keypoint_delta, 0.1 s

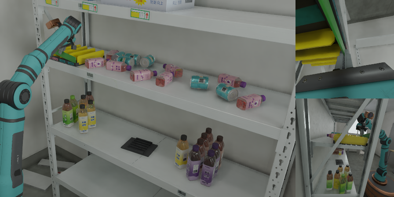R -511 466 1734, -45 80 40, -56 9 -82, 3. Base. Camera 1043, 2 40 92, 100 -5 0

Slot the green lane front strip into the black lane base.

R501502502497500493502499501 B500500500
